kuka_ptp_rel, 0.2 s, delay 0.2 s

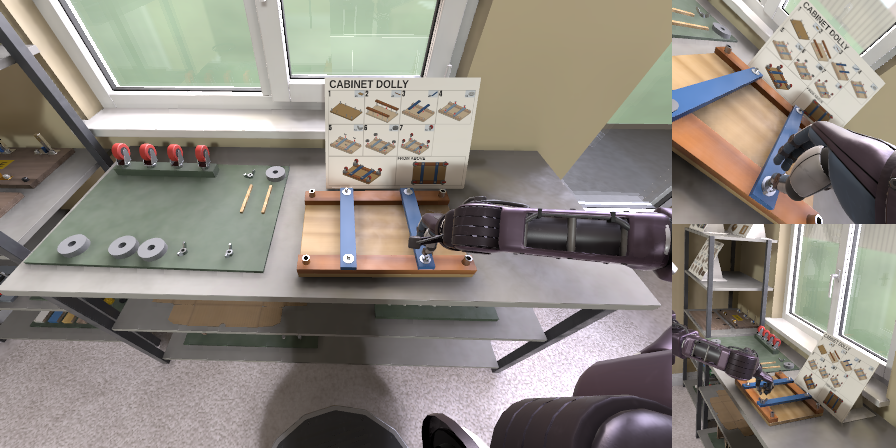R joints 97 81 -118 135 38 -67 85, 405 -290 91, 0 1 -100, 96 -29 0, 9, tips 12 30 103, 19 50 104, 5 52 105, -8 34 51, -18 34 46. Torso joints 576. Base. Head -15 49. Camera 125 -24 555, 64 -17 -75, -26 -97 0

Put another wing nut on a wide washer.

PTP_REL {A1 0.50, A2 -8.69, A3 -1.12, A4 -2.61, A5 0.46, A6 4.26, A7 -2.05}
GRIP(27.8)
SET_thumb({thumb_x -0.1, thumb_y -2.0, thumb_z 0.1})
SET_index({index_x 0.5, index_y 1.0, index_z 0.2})
SET_middle({middle_x -0.2, middle_y 1.2, middle_z 0.4})
SET_ring({ring_x 0.1, ring_y -0.5, ring_z 1.1})
SET_little({little_x 0.0, little_y 0.0, little_z 1.0})
